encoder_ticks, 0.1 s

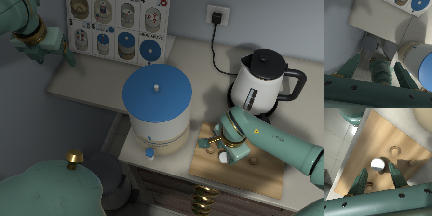R joints 101 62 -110 118 -122 90 84, 405 -288 65, 0 0 -100, 81 58 0, 50. L joints 124 38 -92 92 147 -123 97, 503 199 343, 17 1 -98, 0 -100 -1, 80. Torso joints 363. Camera 60 -184 919, 49 12 -86, 14 -99 -6
3198,2749,795,3392,665,3071,3009,50,3455,2483,1002,3090,3717,651,3146,80,363

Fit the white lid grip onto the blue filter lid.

3194,2749,795,3391,663,3067,3011,50,3455,2482,1002,3090,3717,651,3146,80,363
